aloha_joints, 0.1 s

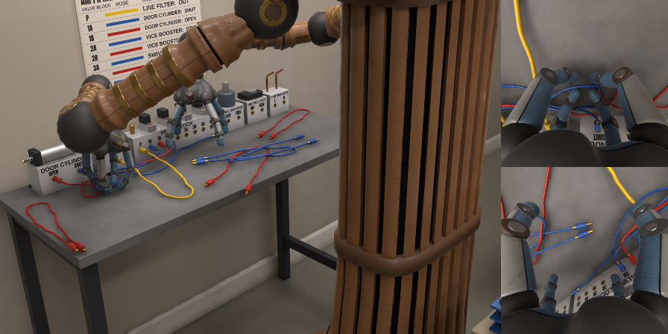R joints 24 65 -89 89 72 -89 65, 660 16 82, -9 8 -99, 100 1 -8, 195, tips 0 -110 178, 109 0 179, 0 110 179, -109 0 179. L joints 59 61 -95 95 60 -88 -7, 670 332 20, 0 0 -100, -71 70 0, 33, tips 0 26 179, 27 0 179, 0 -26 179, -26 0 179. Torso joints 384. Base. Camera -836 1109 766, 69 -60 -40, -67 -74 -4
[1.030, 1.059, -1.653, 1.654, 1.047, -1.536, -0.127, 0.17, 0.000, 0.026, 0.179, 0.027, 0.000, 0.179, 0.000, -0.026, 0.179, -0.026, 0.000, 0.179, 0.413, 1.142, -1.546, 1.557, 1.250, -1.546, 1.130, 1.00, 0.000, -0.110, 0.178, 0.109, 0.000, 0.179, 0.000, 0.110, 0.179, -0.109, 0.000, 0.179, 0.384, 0.000, 0.000, 0.000]

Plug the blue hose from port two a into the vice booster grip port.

[1.022, 1.060, -1.647, 1.641, 1.051, -1.534, -0.133, 0.12, 0.000, 0.023, 0.179, 0.023, 0.000, 0.179, 0.000, -0.022, 0.179, -0.021, 0.000, 0.179, 0.413, 1.142, -1.546, 1.556, 1.250, -1.546, 1.130, 1.00, 0.000, -0.111, 0.178, 0.109, 0.000, 0.179, 0.000, 0.109, 0.179, -0.109, 0.000, 0.179, 0.384, 0.000, 0.000, 0.000]
